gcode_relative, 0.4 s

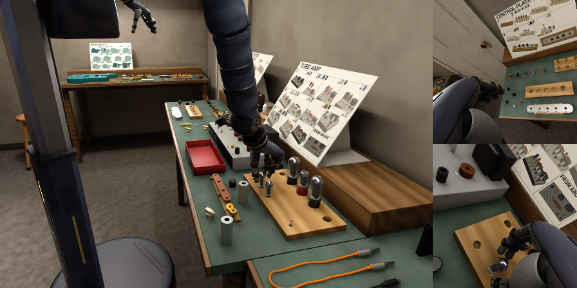R 295 -542 59, 0 0 -100, 100 0 0, 32, tips 15 23 124, 24 70 125, 7 70 125, -10 40 66, -21 39 59. L 459 330 454, 0 0 -100, -100 0 0, 96, tips 15 12 123, 21 -106 124, 4 -106 125, -13 -107 122, -28 -104 102. Base. Camera -291 -955 450, 64 66 -38, 72 -69 0

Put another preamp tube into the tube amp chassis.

T1 G91 G1 X-0.9 Y-0.9 Z-2.9 A-0.3 B0.2 C0.1 S30.0
T1 M100 (thumb) -0.1 2.5 0.0
T1 M100 (index) -0.1 -2.9 -0.1
T1 M100 (middle) 0.0 -2.0 0.0
